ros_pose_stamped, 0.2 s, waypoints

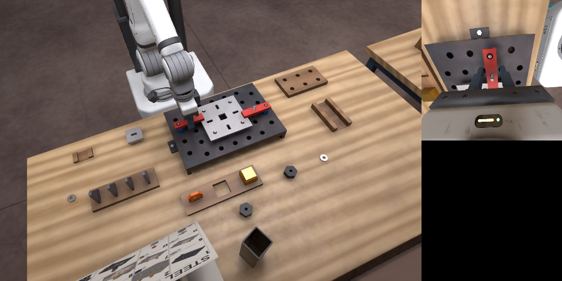R 385 26 862, 0 0 -100, -100 0 0, 37. Base. Camera 909 -76 1522, -53 17 -83, 38 92 -5
pose: {position: {x: 0.3849, y: 0.0259, z: 0.8623}, orientation: {x: 0.707, y: -0.707, z: -0.001, w: 0.001}}
gripper: {position: 0.0367}
base: {forward: 0.0000, left: 0.0000, turn_left: 0.000}

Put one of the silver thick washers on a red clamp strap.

pose: {position: {x: 0.3867, y: 0.0279, z: 0.8771}, orientation: {x: 0.703, y: -0.712, z: -0.001, w: 0.001}}
gripper: {position: 0.0417}
